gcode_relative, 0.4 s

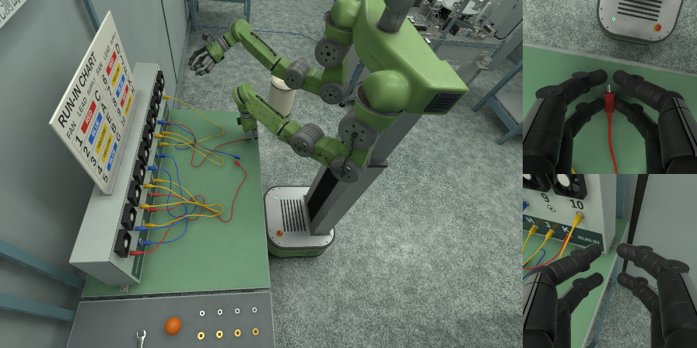R 619 -345 217, 78 28 -56, 34 -94 -1, 15, tips 18 -16 147, 18 15 147, -18 16 146, -18 -16 147. L 359 -116 24, -20 -3 -98, -15 99 0, 5, tips 18 10 146, 18 -11 146, -18 -12 148, -18 12 148. Base. Camera 472 711 941, -13 -55 -82, -99 7 11

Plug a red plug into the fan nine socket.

T1 G91 G1 X-0.1 Y0.0 Z0.0 A0.0 B0.0 C0.0 S14.9
T2 G91 G1 X16.0 Y-21.8 Z12.5 A0.8 B-2.7 C26.1 S5.0
T2 M100 (middle) 0.0 2.0 -2.0
T2 M100 (ring) 0.0 -1.8 -0.9
